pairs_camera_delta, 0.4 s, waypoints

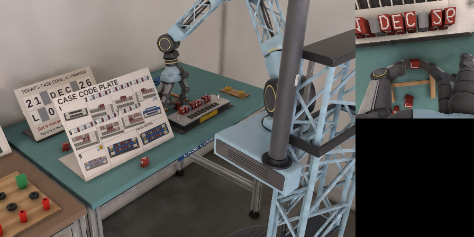R -3 -75 1804, 13 94 32, -79 29 -54, 18, tips 0 -22 175, 30 114 166, 0 19 177, -30 113 167. Base. Camera 830, 0 -88 -48

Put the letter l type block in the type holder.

position x=+21 y=-48 z=-29 rotation rx=-0.1 ry=+8.3 rz=+5.0 grip=-14 thumb thumb_x=+0 thumb_y=+11 thumb_z=-4 index index_x=+0 index_y=-8 index_z=+6 middle middle_x=+0 middle_y=-18 middle_z=-7 ring ring_x=+0 ring_y=-6 ring_z=+4 | base forward=+0 left=+0 turn_left=+0.0
